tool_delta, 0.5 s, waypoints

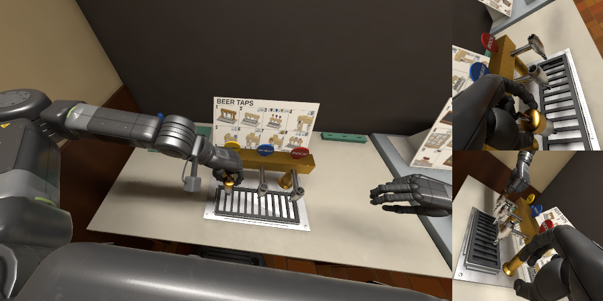R 412 403 129, -36 91 18, -82 -40 41, 26, tips 15 26 124, 24 67 126, 7 68 126, -10 40 66, -21 39 60. L 6 424 205, 2 100 -6, -97 0 -23, 13, tips 3 -28 124, 27 -66 126, 7 -44 69, -10 -41 62, -21 -40 56. Base. Head 7 52. Camera 625, 0 80 60, 100 0 0

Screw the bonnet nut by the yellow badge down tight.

R500500500500500500501t500499500i500499500m500500500r500500500l500500500 L500500500500500500499t491499500i509501500m500500499r500500500l500500500 B500500500 E499500
